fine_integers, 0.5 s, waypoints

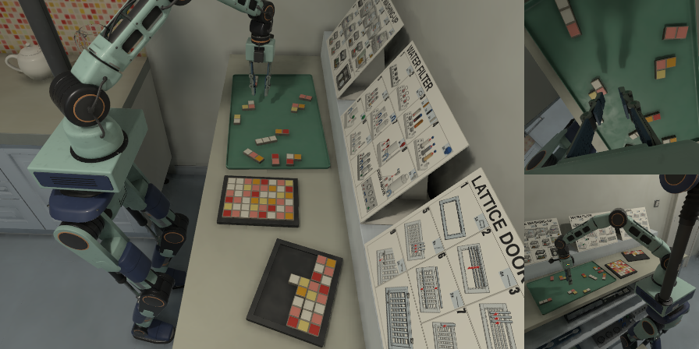R 435 444 86, 0 -7 -100, 100 -6 0, 34. Base. Camera 515 -697 835, -4 69 -73, 100 7 1
43461,44356,8640,22581,21163,-721,3368,0,0,0

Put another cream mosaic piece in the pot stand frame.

39867,60127,6230,22385,22052,-22,3368,-9,-22,-1
